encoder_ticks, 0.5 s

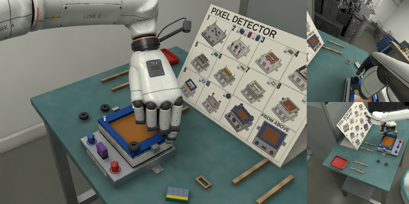R joints 3 15 90 -70 117 86, 542 -149 93, 1 0 -100, -57 -82 -1, 22, tips 21 36 176, 21 97 178, 9 62 105, -14 57 94, -30 55 84. Torso joints 355. Base. Camera 68 -517 611, 61 52 -59, 64 -77 -2
2081,2223,3072,1254,3375,3026,22,21,36,176,21,97,178,9,62,105,-14,57,94,-30,55,84,355,0,0,2048

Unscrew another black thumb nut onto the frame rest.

2081,2230,3067,1247,3386,3020,11,21,43,177,21,87,178,9,62,105,-14,57,94,-30,55,84,355,0,0,2048
